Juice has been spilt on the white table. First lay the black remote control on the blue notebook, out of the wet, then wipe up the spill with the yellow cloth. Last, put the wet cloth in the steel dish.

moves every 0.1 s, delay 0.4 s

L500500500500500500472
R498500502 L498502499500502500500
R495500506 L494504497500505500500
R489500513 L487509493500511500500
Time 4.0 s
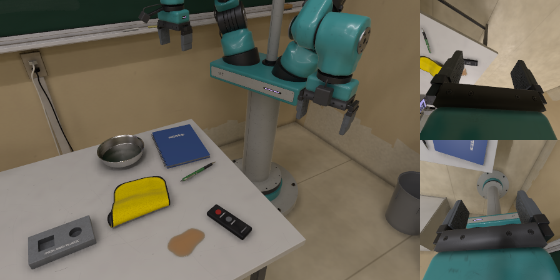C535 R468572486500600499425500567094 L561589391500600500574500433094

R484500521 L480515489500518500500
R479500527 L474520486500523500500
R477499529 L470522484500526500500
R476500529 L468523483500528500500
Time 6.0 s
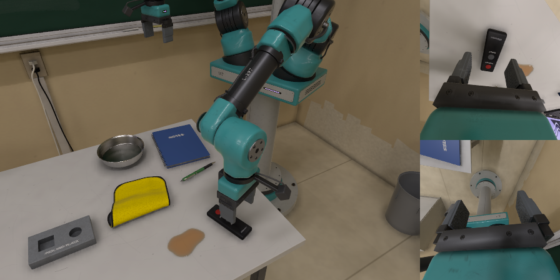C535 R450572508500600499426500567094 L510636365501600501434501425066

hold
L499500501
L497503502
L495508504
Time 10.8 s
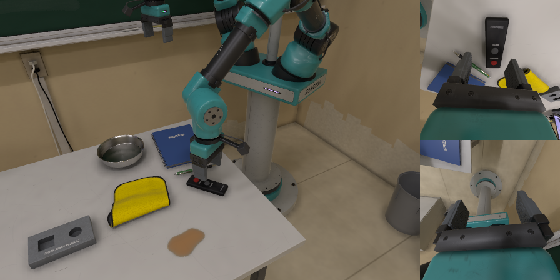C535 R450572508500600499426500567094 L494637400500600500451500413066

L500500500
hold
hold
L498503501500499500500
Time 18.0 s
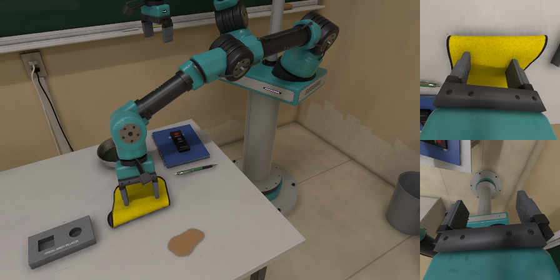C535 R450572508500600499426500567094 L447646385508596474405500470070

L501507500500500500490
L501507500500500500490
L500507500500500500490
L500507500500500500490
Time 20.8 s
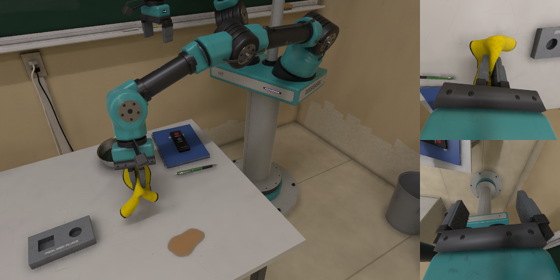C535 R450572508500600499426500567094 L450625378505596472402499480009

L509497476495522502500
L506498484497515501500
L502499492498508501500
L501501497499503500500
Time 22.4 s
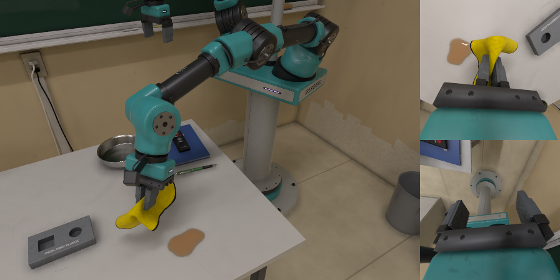C535 R450572508500600499426500567094 L458622358482593467407496538009

L518534493502501498500
L522526491502501498500
L524516491502500498500
L526505490502500498500
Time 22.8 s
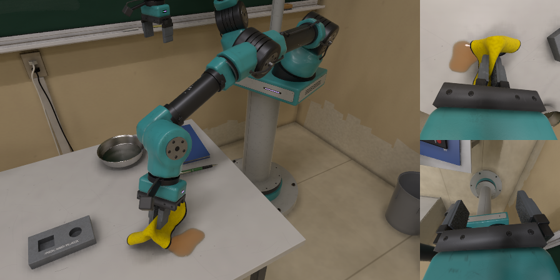C535 R450572508500600499426500567094 L465637356484593468407497537009

L526503491503500498500
L527503490503500497500
L526503490503500497500
L523503491503500498500
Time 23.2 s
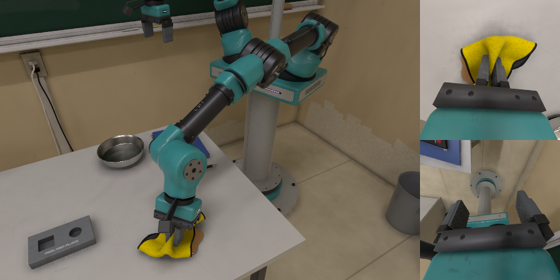C535 R450572508500600499426500567094 L475646351487595472407498537009

L518502493502500498500
L510502498
L499502505501501499500
L489502511
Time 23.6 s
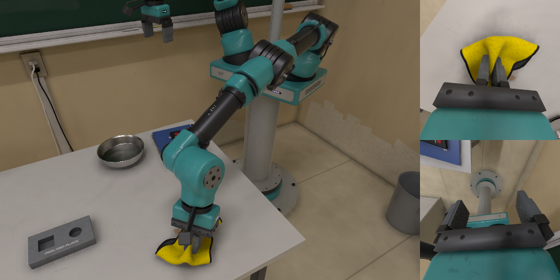C535 R450572508500600499426500567094 L485646347489596475407499537009

L481502516
L477502520
L476502521
L476502520
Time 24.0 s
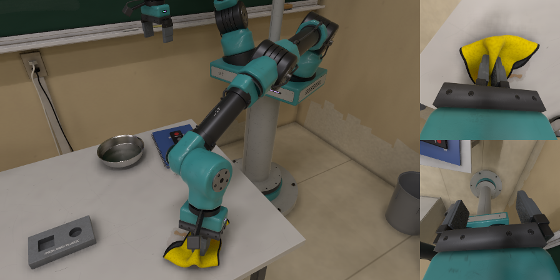C535 R450572508500600499425500567094 L487646348491597477407500537009

L475502521
L478502520
L483502516
L491502509
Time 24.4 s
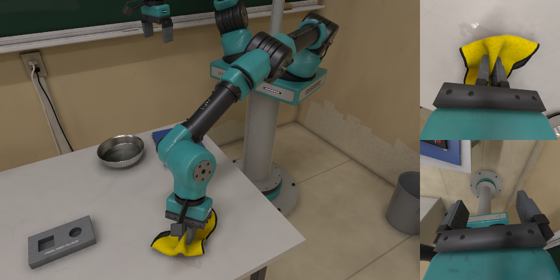C535 R450572508500600499426500567094 L479646355491597477407500537009

L502502502
L512502497
L522502493
L527502490
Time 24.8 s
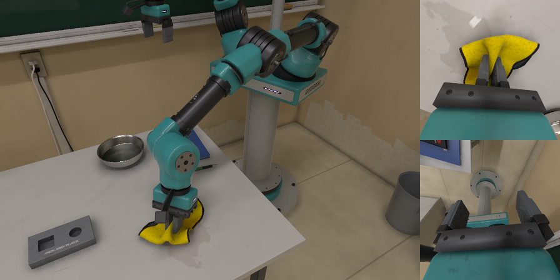C535 R450572508500600499426500567094 L471646362491597477407500537009

L529502489
L527502490
L529502489
L527497490
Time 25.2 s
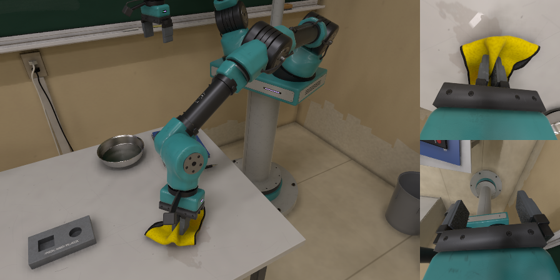C535 R450572508500600499426500567094 L479646360491597477407499537009

L525487490
L518475493
L511461496
L503454502
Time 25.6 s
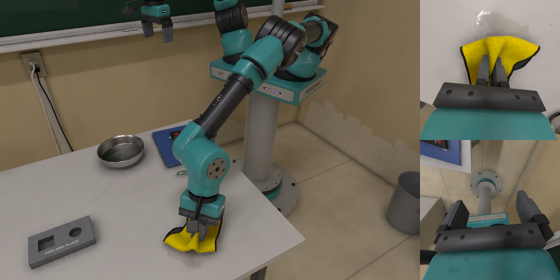C535 R450572508500600499425500567094 L490646355491597477407499537009

L493452511501500499500
L481461522502500499500
L468476533503501499500
L459488541504501498500
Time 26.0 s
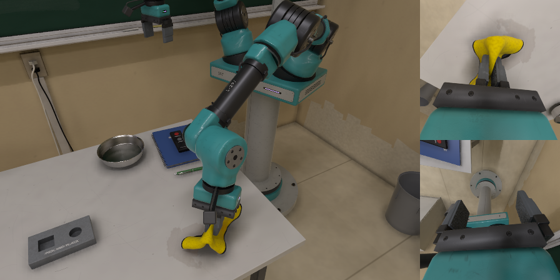C535 R450572508500600499426500567094 L496631353491597477407500537009

L456494544504500498500
L455496544504500499500
L455497544504500498500
L455497544504501498500
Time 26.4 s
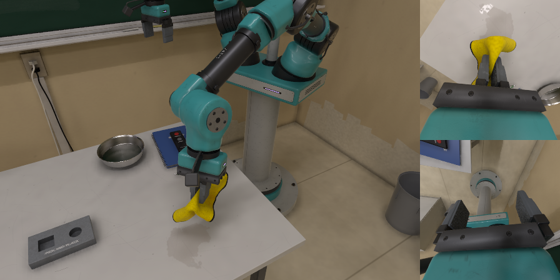C535 R450572508500600499426500567094 L486619364492598480407500537009

L455497545504501499500
L456496544504500499500
L455497545505500498500
L457496542504501498500
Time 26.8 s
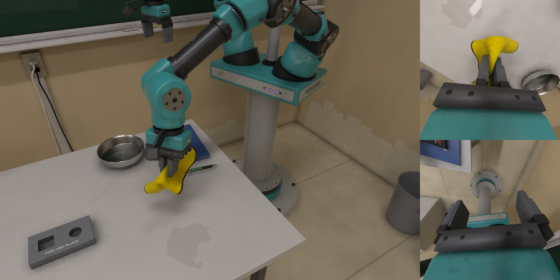C535 R450572508500600500425500567094 L467617384495599486407500537009

L462497538503501499500
L471498529503500499500
L481499519
L489499511
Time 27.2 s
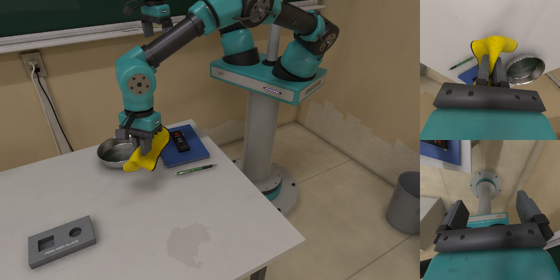C535 R450572508500600500426500567094 L445616406497600493407500537009

hold
hold
hold
L500500500
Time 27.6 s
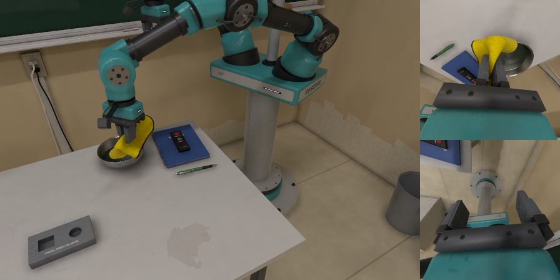C535 R450572508500600499425500567094 L436615415498600495407500537009

hold
L498500502
L495500506501501500500
L488499512501501499500
